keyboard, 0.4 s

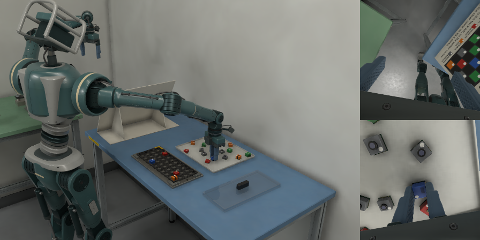R 169 887 1611, 0 100 0, 50 -1 -87, 20. L -500 502 2089, 0 100 0, 83 0 -56, 110. Base. Camera 910, 0 40 92, 100 0 0

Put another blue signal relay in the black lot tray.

R> a8 r28 s5 e6 x4
